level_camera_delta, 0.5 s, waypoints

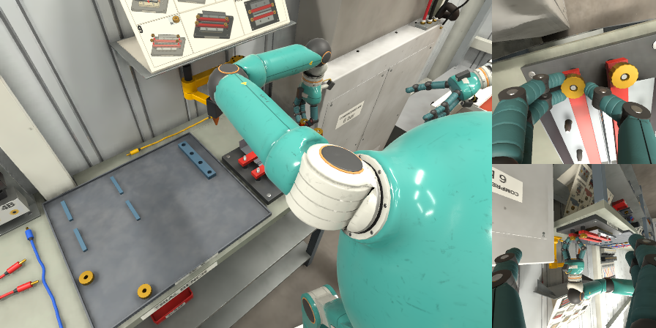R 525 532 727, -83 56 2, -2 0 -100, 126, tips 0 -75 146, 12 74 147, -12 74 147. L 191 613 744, 0 100 0, 37 0 -93, 20, tips 0 20 145, 12 -19 146, -12 -16 146. Base. Camera 683, 0 74 67, 100 0 0

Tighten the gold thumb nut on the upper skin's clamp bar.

R500500501500500500500t500500500i500500500m500500500 L502501501500500500516t500507500i500493500m500490500
